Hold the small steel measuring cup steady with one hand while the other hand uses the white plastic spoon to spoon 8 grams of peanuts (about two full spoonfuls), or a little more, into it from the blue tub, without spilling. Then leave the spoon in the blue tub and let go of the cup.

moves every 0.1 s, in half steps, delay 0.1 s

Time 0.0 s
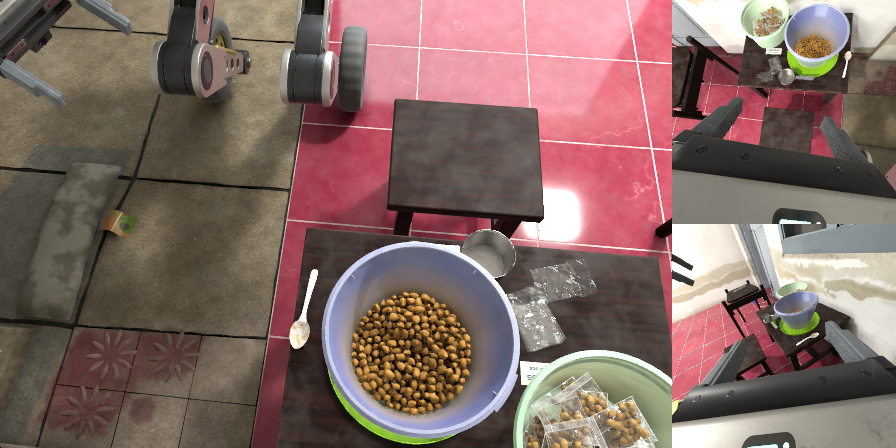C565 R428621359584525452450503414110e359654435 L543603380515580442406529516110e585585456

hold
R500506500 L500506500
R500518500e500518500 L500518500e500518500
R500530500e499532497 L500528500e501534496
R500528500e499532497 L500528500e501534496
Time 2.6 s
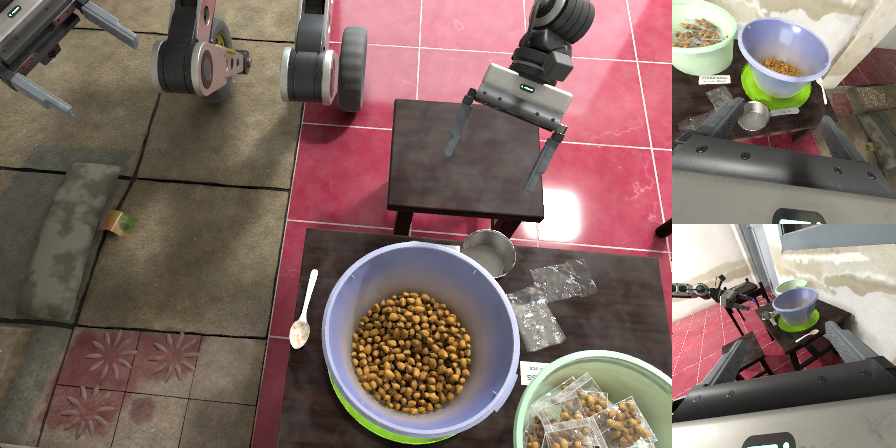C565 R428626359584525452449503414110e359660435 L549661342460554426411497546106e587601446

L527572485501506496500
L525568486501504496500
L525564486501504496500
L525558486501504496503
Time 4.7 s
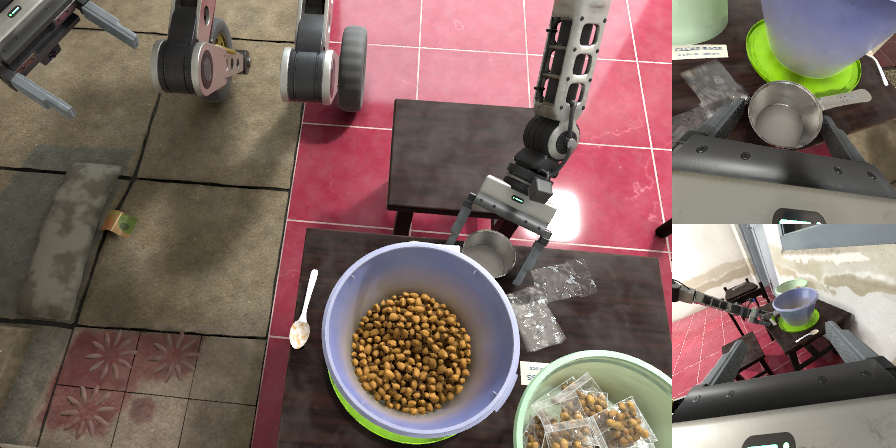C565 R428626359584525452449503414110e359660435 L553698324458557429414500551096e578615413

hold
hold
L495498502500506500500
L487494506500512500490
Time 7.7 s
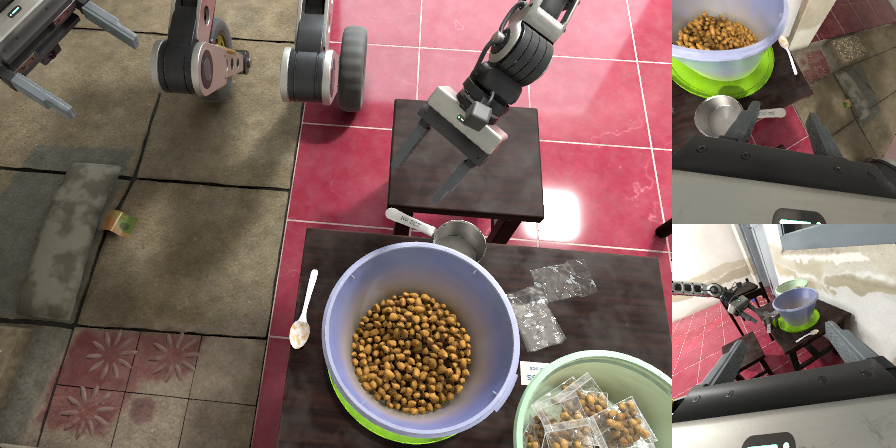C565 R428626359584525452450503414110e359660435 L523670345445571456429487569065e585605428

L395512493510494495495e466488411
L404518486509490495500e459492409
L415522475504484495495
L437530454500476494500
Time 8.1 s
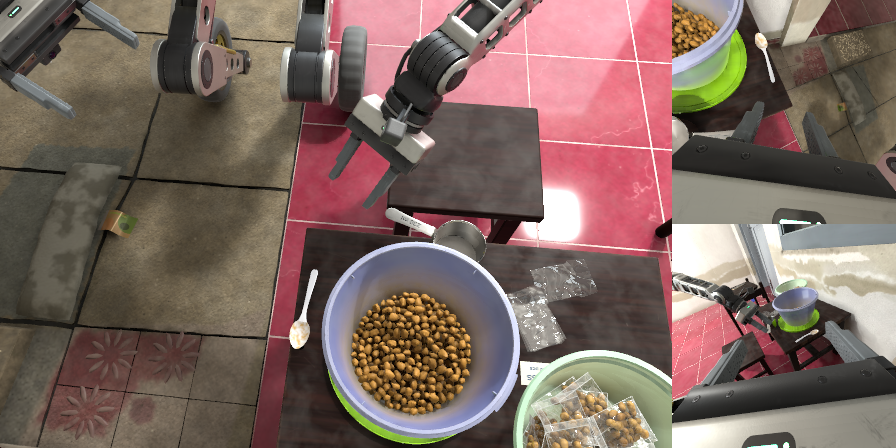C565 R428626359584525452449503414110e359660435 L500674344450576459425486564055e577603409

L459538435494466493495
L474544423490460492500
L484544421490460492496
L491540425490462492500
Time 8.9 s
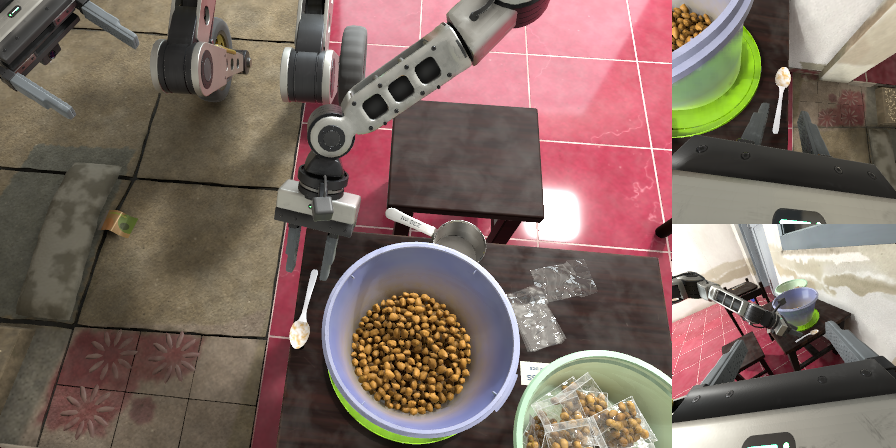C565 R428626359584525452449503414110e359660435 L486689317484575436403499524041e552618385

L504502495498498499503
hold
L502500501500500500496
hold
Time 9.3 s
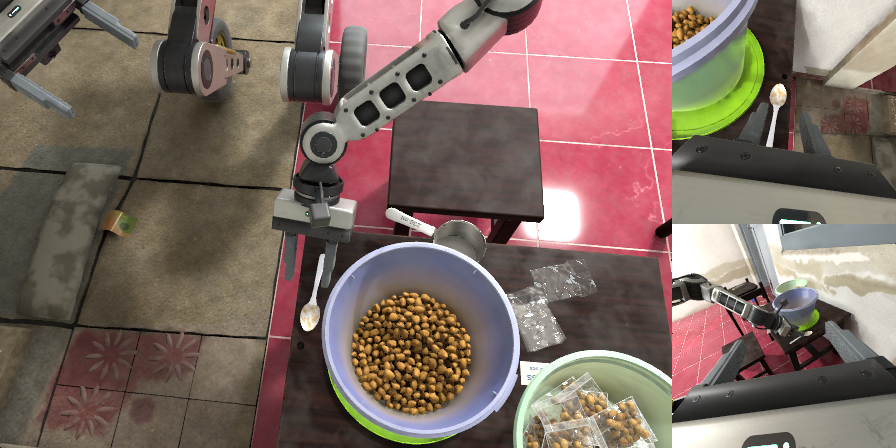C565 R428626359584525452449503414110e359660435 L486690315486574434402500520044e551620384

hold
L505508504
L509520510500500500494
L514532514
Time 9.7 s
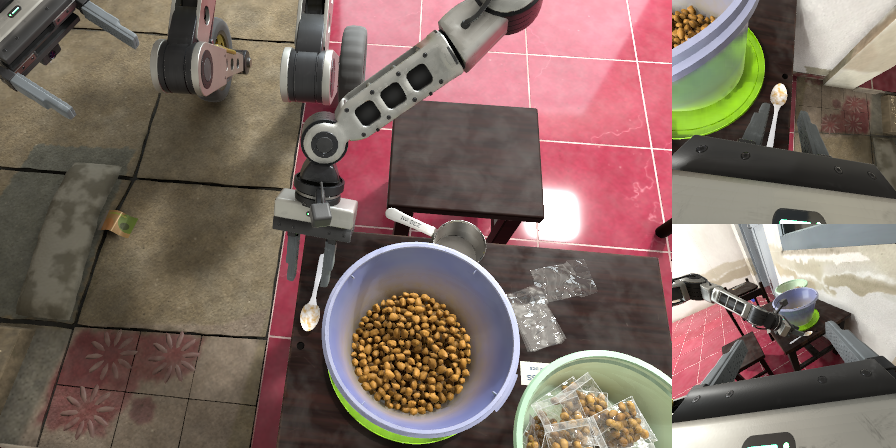C565 R428626359584525452450503414110e359660435 L487691316486574434402500520040e551620385

L515538517500500500497
L511536511
L506530502
L501522498
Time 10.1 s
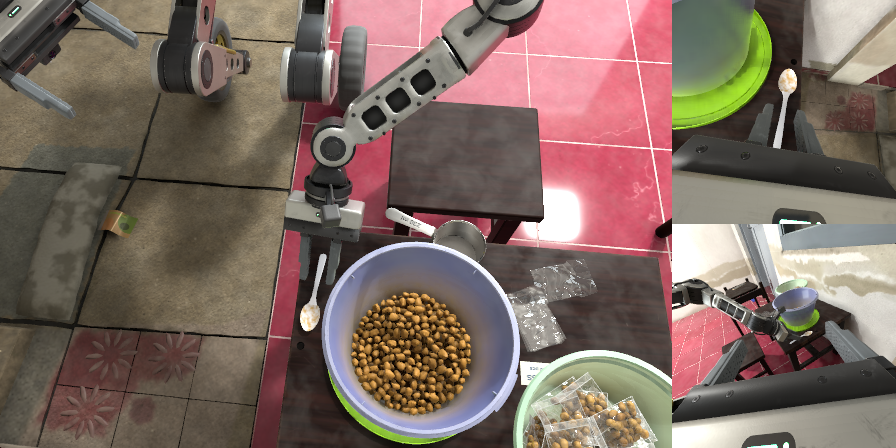C565 R428626359584525452450503414110e359660435 L489698319487574434402500520031e552624387

L501514498500500500469
L500506500
hold
hold
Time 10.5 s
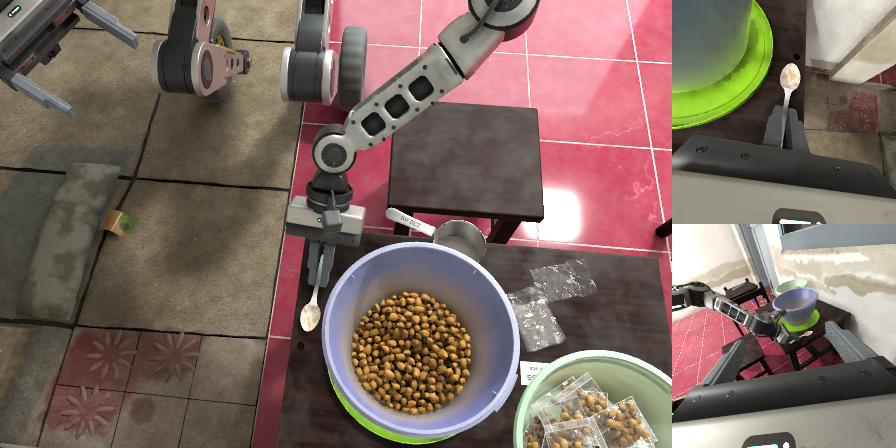C565 R428626359584525452450503414110e359660435 L490701318486574434402500520007e551626387

R502502501 L500500500
R511506500502500501500 L500494500e500490496
R525514497503500503491 L500482500
R547526495504498506500 L498458499501498498500
R569540495505498509492 L496440500503498497500
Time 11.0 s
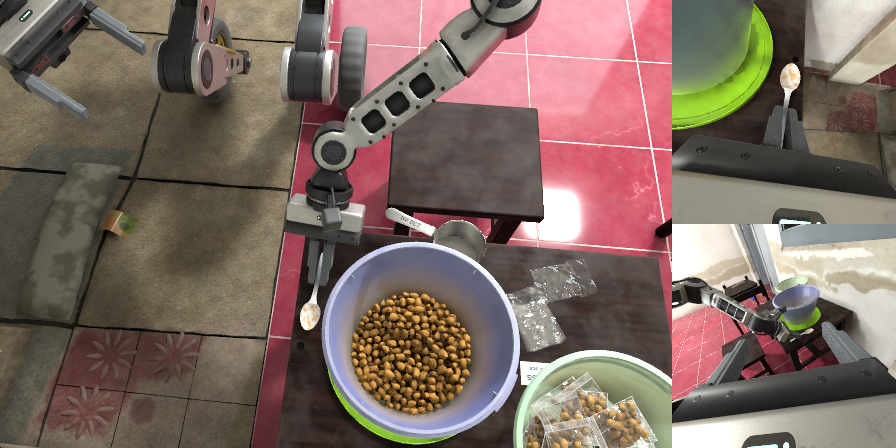C565 R432629359584527452450503414101e360660434 L490698318487574434402500520007e552624386

R584550494507498509500 L489420500509498495500
R591554493508498512492 L485406500512498492500e496438483
R594556492508498512500 L484398498513498490500e487432480
R594556492506498511493 L490400494513498488500e485438483
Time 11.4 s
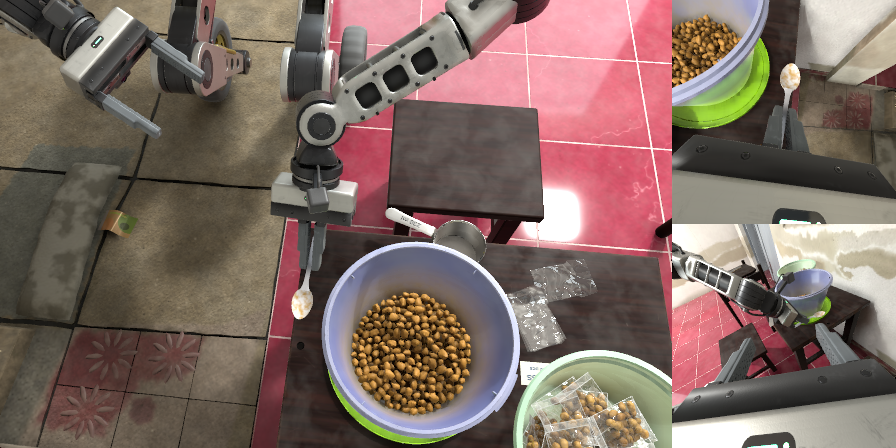C565 R451640357582536456451504413085e369663428 L487680319491579439402504518007e552614384

R589556492507498509500 L510408480512498485500e484442485
R585556491505498509495 L533420466511496483500
R581556486 L550438460511498483500
R573550488500500504500e545504490 L557454460510498485500
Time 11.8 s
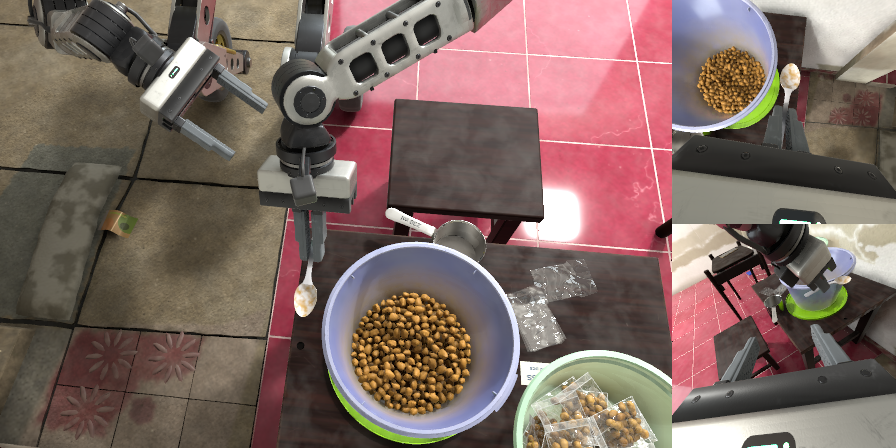C565 R471652355580543459452505412073e383666422 L491661313502584446402513517007e550602381

R543532493e510492485 L540476475507498492500
R514510497e478482480
R503506497500500500494e469478479 L508502497503500499500
R531526493e497486480 L535510494515500500500
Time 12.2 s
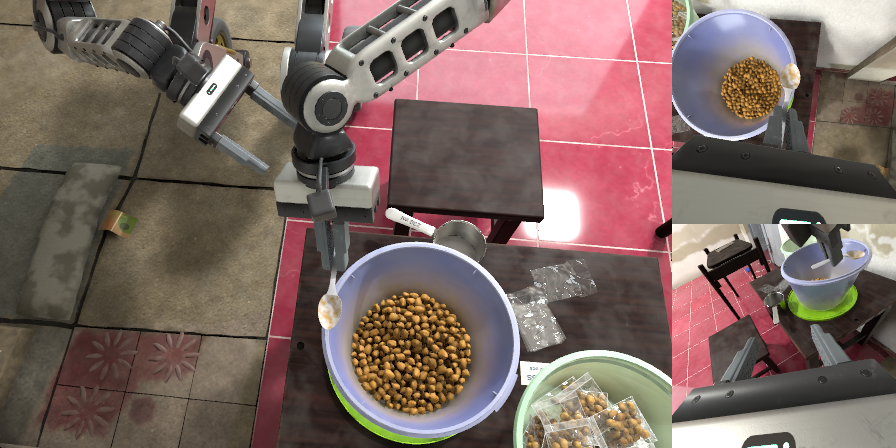C565 R479658353579544459452504412067e386665419 L498656309507586450403517517007e549598381

R558544488499500502500e531496482 L561518492528498500500
R546532492e519490479 L548514493521498502500
Re485476473
Re467468470
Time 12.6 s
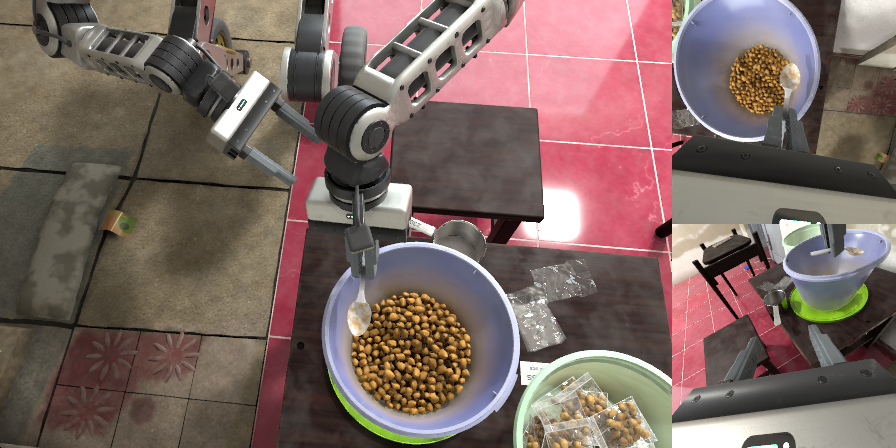C565 R487664352579545459452503412067e388662414 L507659307507593463403514519007e550599382

R500502500500500500494e471466469 L500502500502500501500
R526520495e504482478 L529518498516498504500
R556542490499500502495 L563538497535498505500
R573552488499498504500e567504488 L579546495542498508500
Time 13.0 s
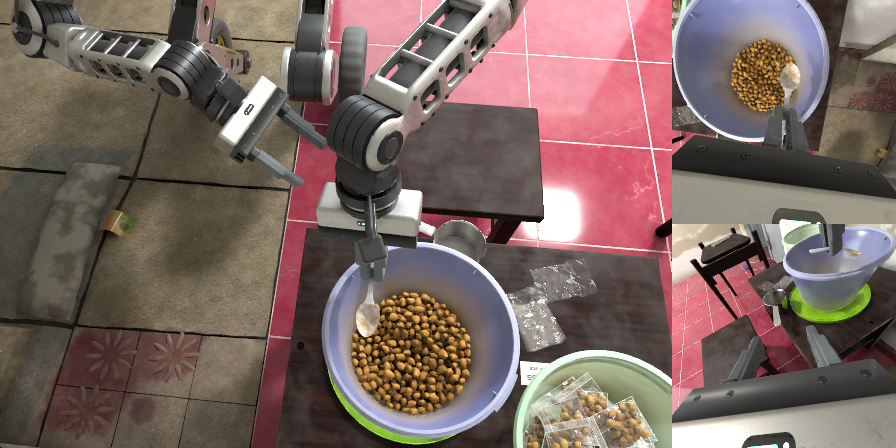C565 R491667351579545458452503412056e384656408 L511662307506596471403511519007e550600382

R576554487499498504496e561486475 L572542496540496507500
R572550487e558478471 L555532498530498505500
R563546488499502502500e557482480 L536522497518498503500
R549534491e547488489 L519512497508498501500
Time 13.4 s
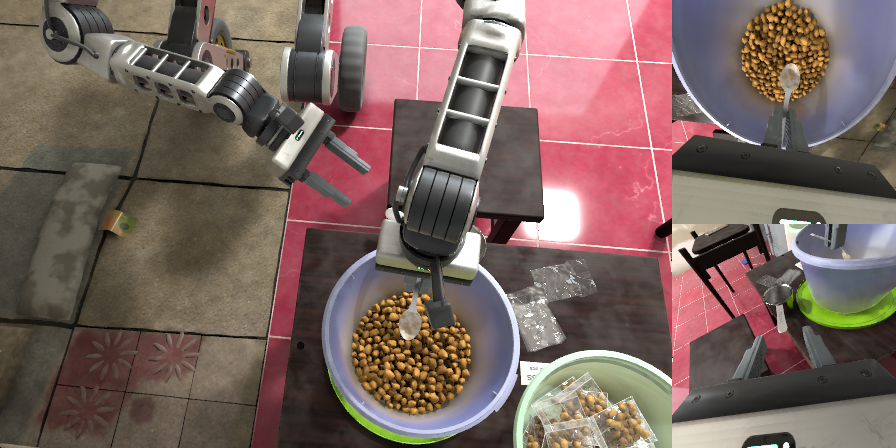C565 R507678348578546459453501412052e398654404 L525670306500600497402501519007e542605378

R530522495497500501500e534496496 L506504500
R514510497
R504504500499500502503 L501498498500500500500
L501500498
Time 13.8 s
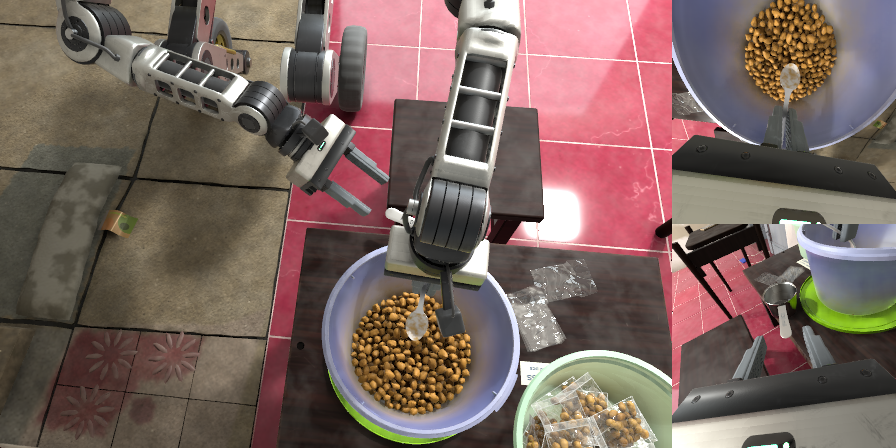C565 R513683347578547458453500412052e405653402 L526671306500600500402500519007e540607377

hold
hold
R500500500500500500497
hold
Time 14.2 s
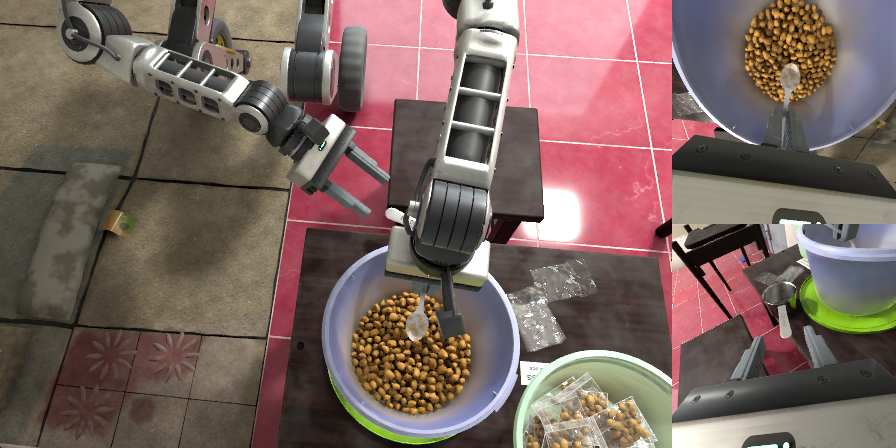C565 R513683347578547458452499412055e406653402 L527671306500600500402500519007e539607377

hold
R510508495 L500510500
R521518489 L501522498
R535528482 L500538496
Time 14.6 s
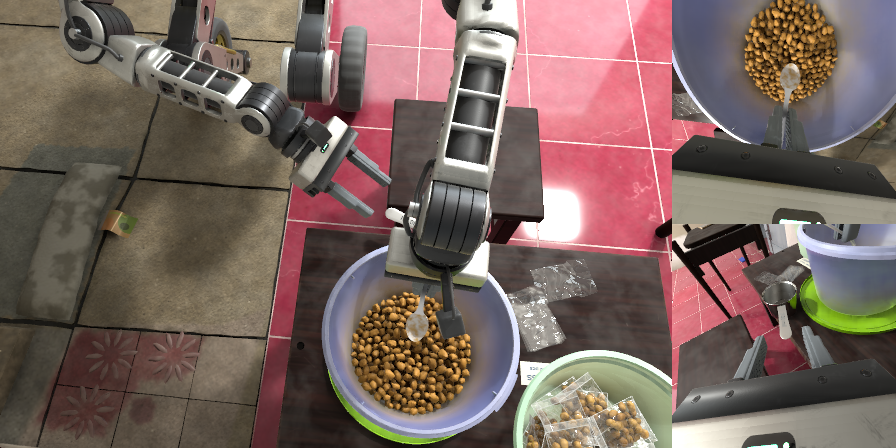C565 R515684346578547458453500412050e407653402 L527672306500600500402500519007e539607377

R544534476500498500500 L500548494498500499500
R543532478 L500550489496500500500
R535524482 L497542486493500502500
R525516486 L496532483488500502500
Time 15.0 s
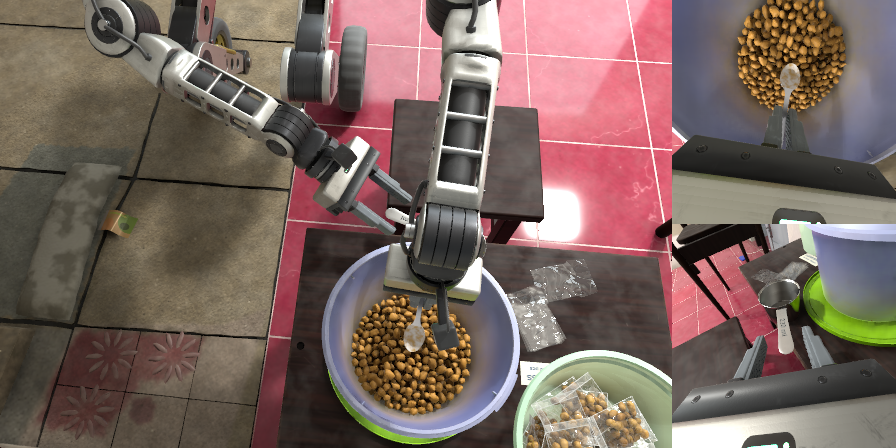C565 R523691342578547459453500411050e419648400 L526682304500600498402500519007e535612376

R514508491500502500460 L497524480487500501500
R505504493 L498520478488500502500
L496520477488500502500
L495520479486500503500
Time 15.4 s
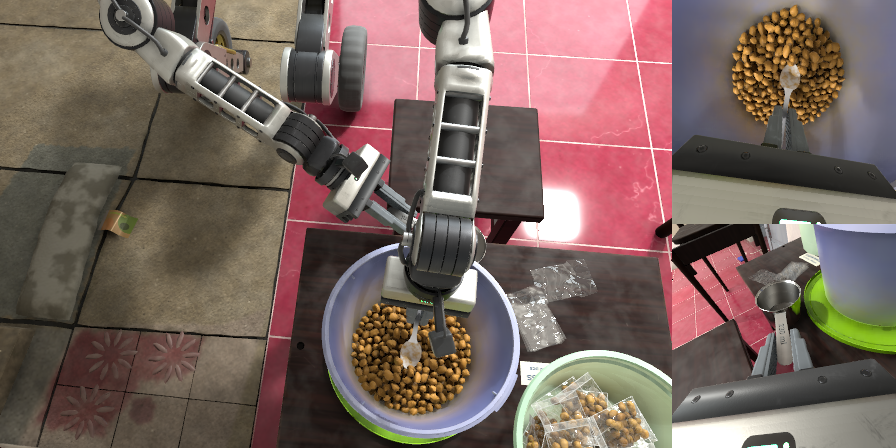C565 R526692340578547458453500412020e425644400 L526687300498599489402500519007e533616376

L495520479486500503500
L495518479486500503500
L495518479486500503500
L497516480484500502500
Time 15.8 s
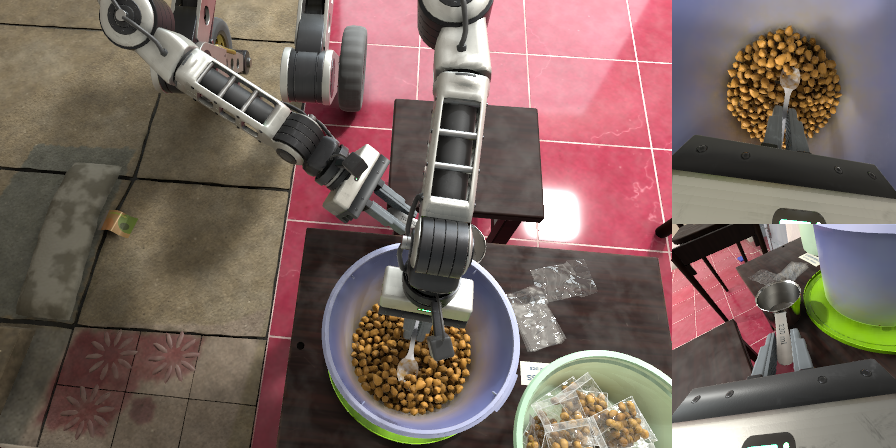C565 R526692340578547458453500412020e426644400 L524691295496597478402500519007e533618376

L497512480482500502500
L498508482484500502500
L496502488486500503500
L499494491486500503500
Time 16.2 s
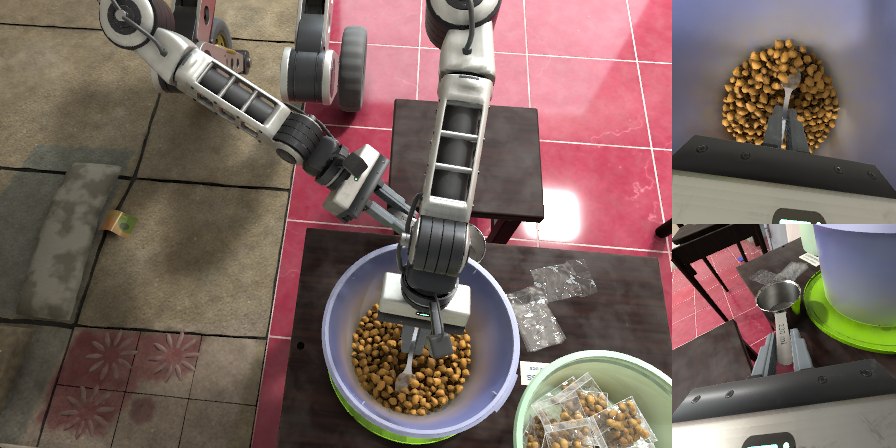C565 R526692340578547458453500412020e425644400 L524693291494594466402500519007e536620378

L498488493488500502500
L500484494490500503500
L500482496490500503500
L500480496488500502500
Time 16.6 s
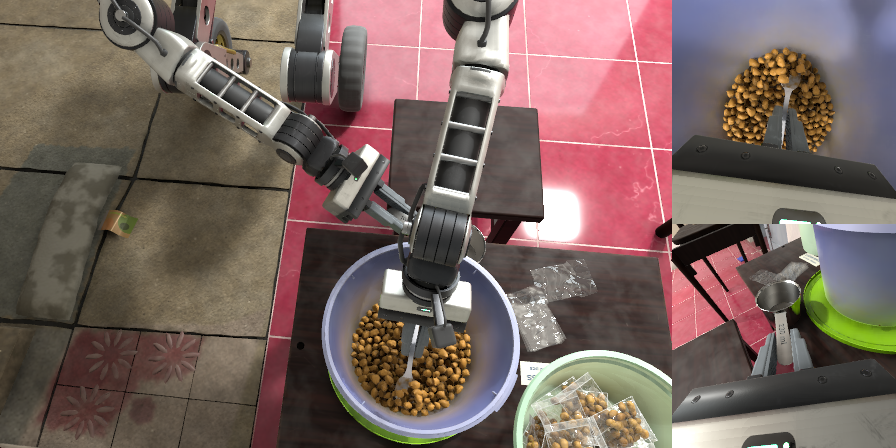C565 R526692340578547458453500412020e425644400 L524690289492590458402500518007e542619379

L500478496490500503500
L499472497490500503500
L499466502488500502500
L500464504488500502500
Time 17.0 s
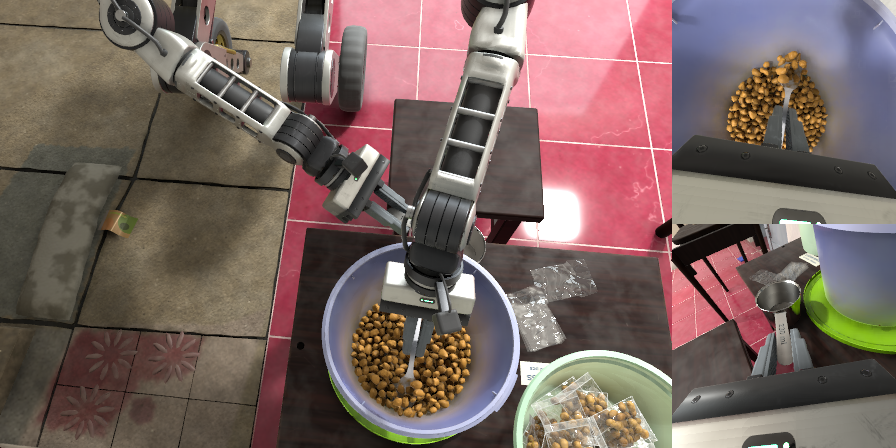C565 R526692340578547458453500412020e425644400 L523685289491587451402500518007e547616381

L501466503490502503500
L501476503493502502500
L499484502
hold
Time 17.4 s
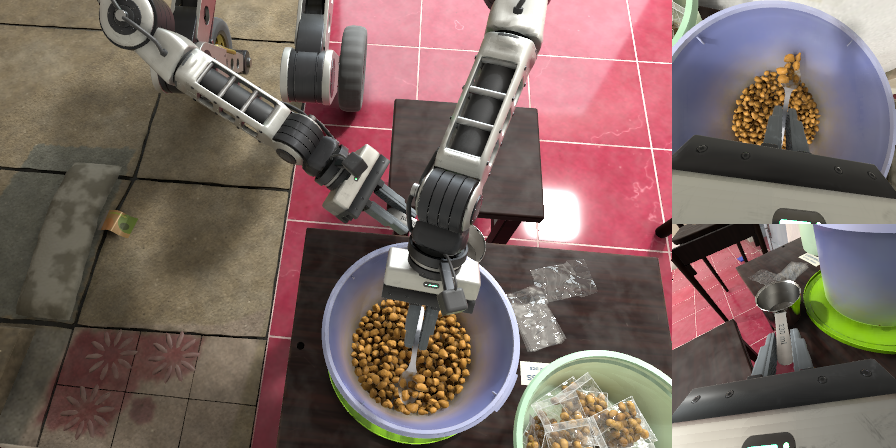C565 R526692340578547458453500412020e425644400 L524678290489583445402500519007e553613384

hold
hold
hold
L500500500
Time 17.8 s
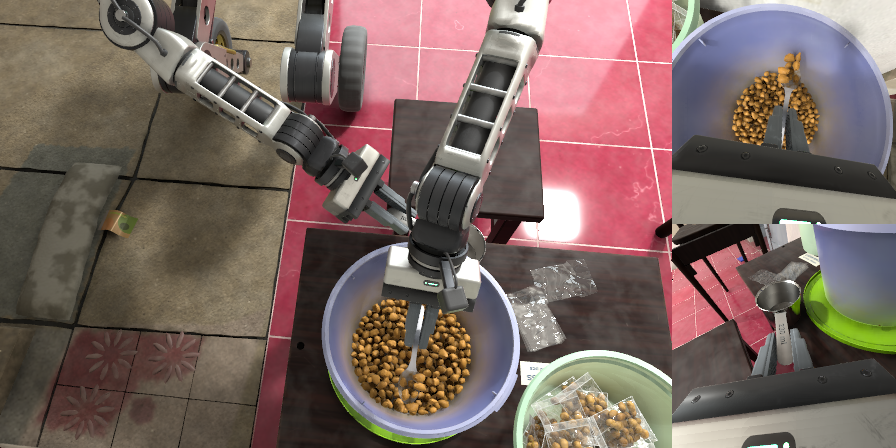C565 R526692340578547458453500412020e425644400 L523678290489583445402500519007e554612385

hold
hold
hold
L502492505498500499500
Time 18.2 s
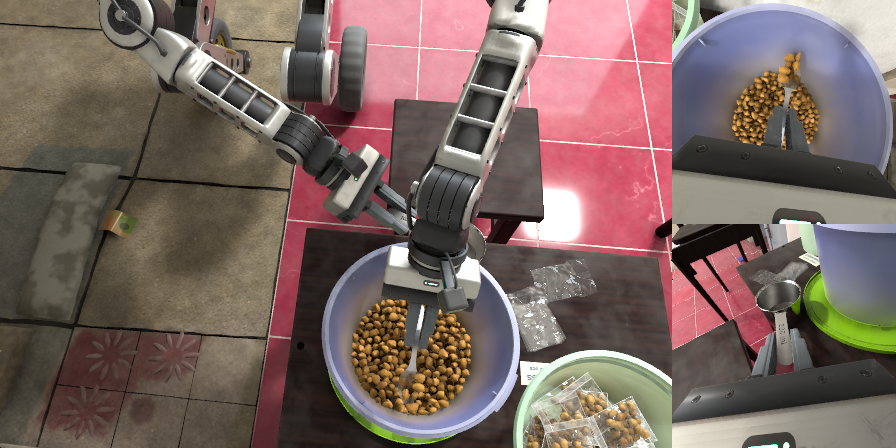C565 R526692340578547458453500412020e425644400 L523678290489583445402500519007e554612385

L506480511
L511464521496502499500
L514448531494506498500
L517438539493506497500
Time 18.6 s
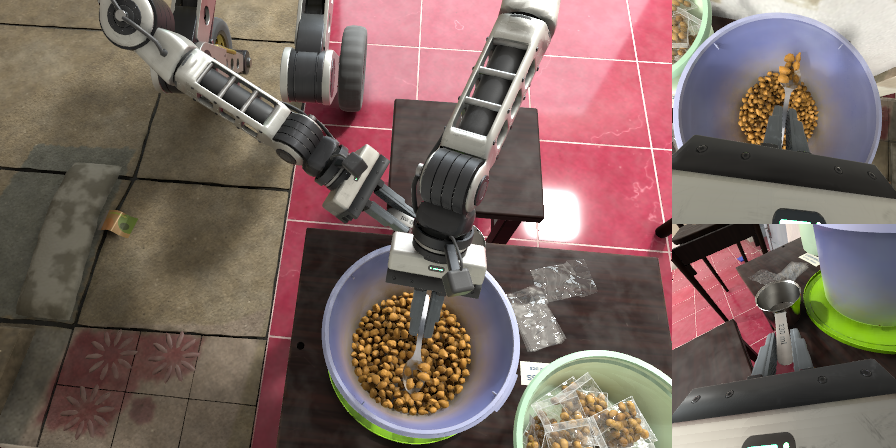C565 R526692340578547458453500412020e425644400 L525672293490582443402502520007e558610387

L519434544493506497500
L522446554492502499500
L523462561493498502500
L526484570492494503500
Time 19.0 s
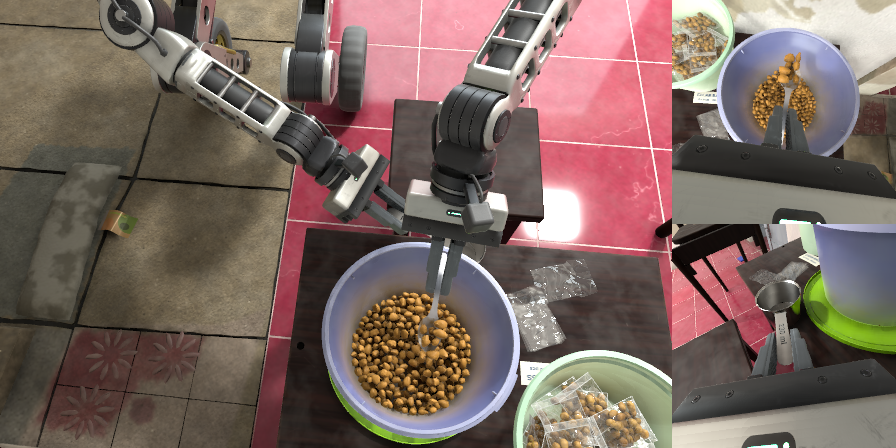C565 R526692340578547458453500412020e425644400 L530659304489578439403505523007e569605398

L529502580493490506500
L529514584493488508500
L529516584493488508500
L530518583494488509500
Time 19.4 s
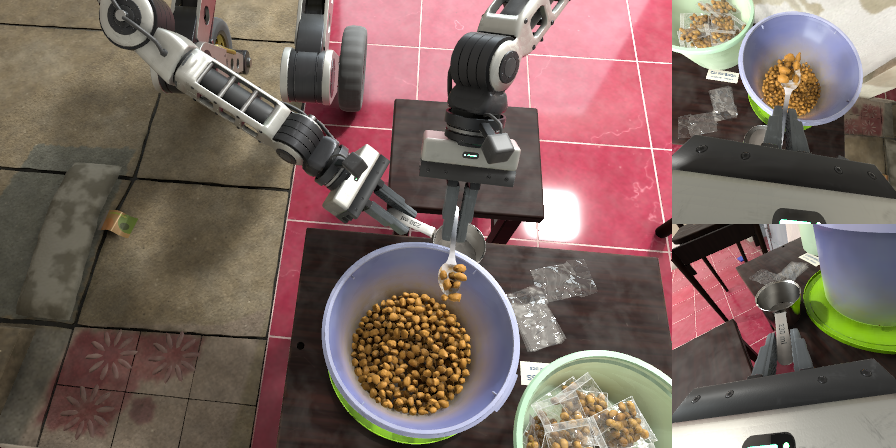C565 R526692340578547458453500412020e425644400 L536660321491574433401501515007e580605414

L527520579495488507500
L523524572499488504500
L521530562505488504500
L514540546512490503500
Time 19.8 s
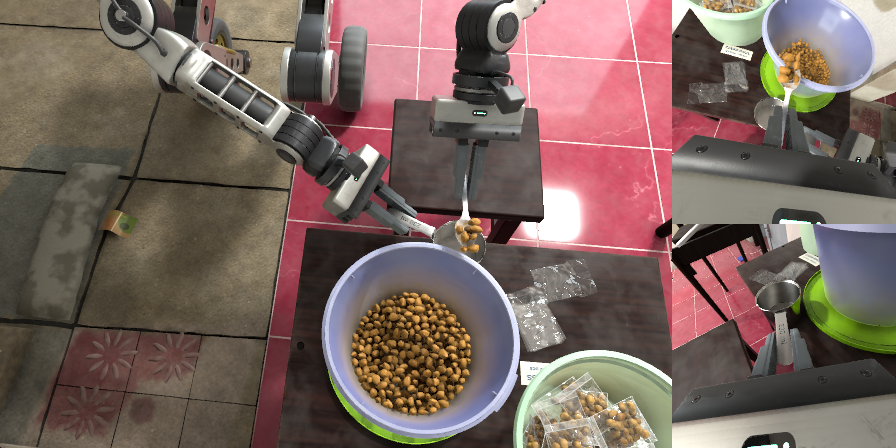C565 R526692340578547458453500412020e425644400 L542664338494572431400497506007e585605431

L510546530518492498500
L503552519523494496500
L502552512526494499500
L501546509528492505500
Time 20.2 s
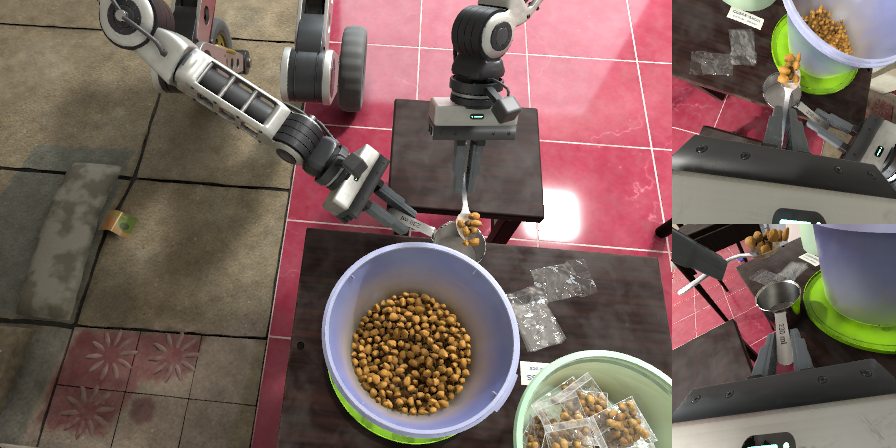C565 R526692340578547458453500412020e425644400 L544675344499581441400498499007e586605432

L500534506527490513500
L497516503525486525500
L496500500525482535500
L494490498524480544500
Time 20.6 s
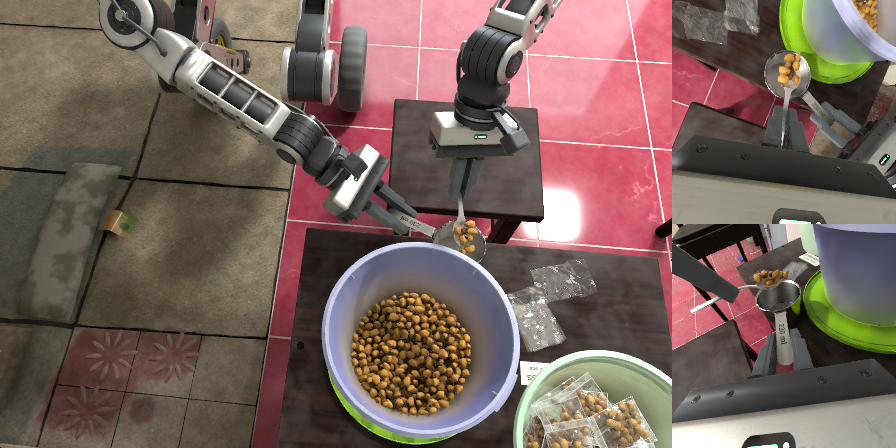C565 R526692340578547458453500412020e425644400 L543681346491590458402485489007e584607426

L495486496522480547500
L496486494519480550500
L498488495519478550500
L500488494519478550500e500498496
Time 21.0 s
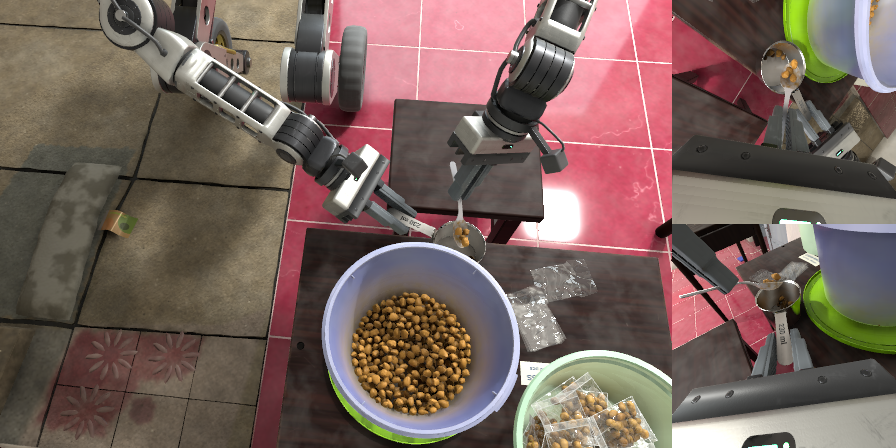C565 R526692340578547458453500412020e425644400 L542678344464588470416455470007e584606426

L500488494518478552500e500498494
L500490494516478553500
L502492494516478553500
L505494493517476554500
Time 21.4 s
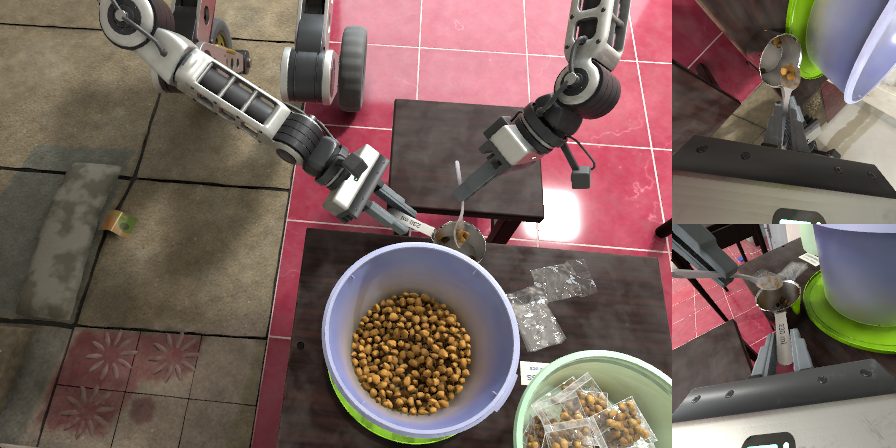C565 R526692340578547458453500412020e425644400 L543676343437572472445433450007e584607425

L507494494519476557500
L509494493519476561500
L513494490520476564500
L515494489523478563500
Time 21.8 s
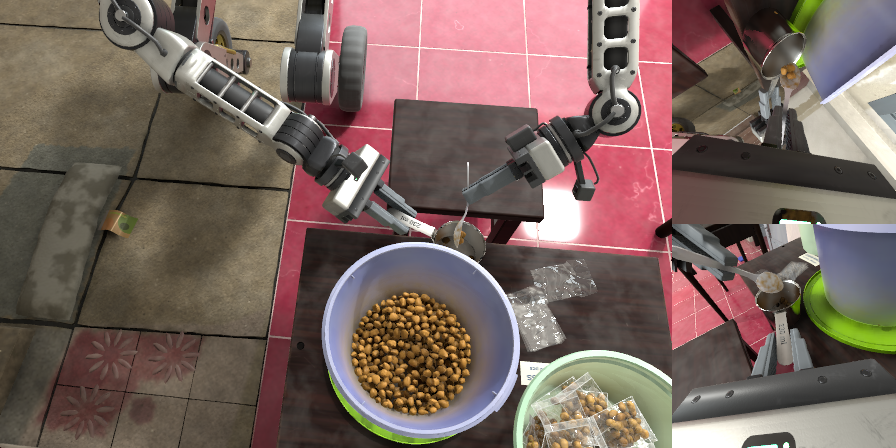C565 R526692340578547458453500412020e425644400 L545674342416544468487427433007e582611421

L517496489525480561500
L516498491525484557500
L514500492523486550500
L509502493518490537500
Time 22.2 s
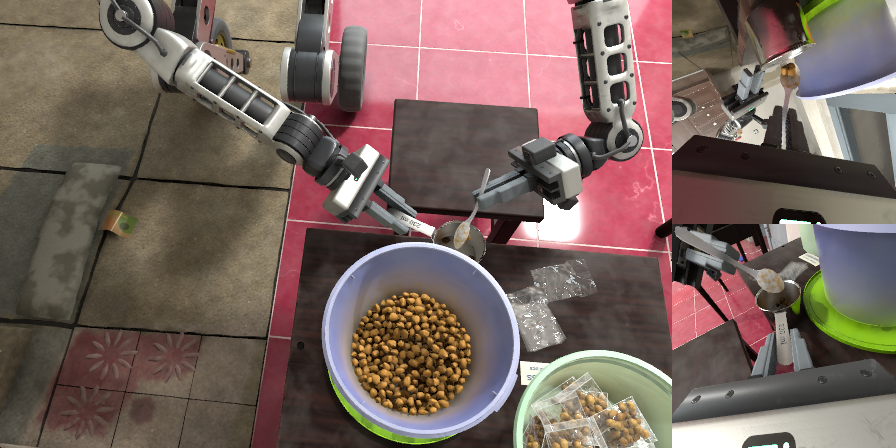C565 R526692340578547458453500412020e425644400 L549674340409511461527444422007e577622414

L506502496511496521500
L503500499505498509500
hold
hold
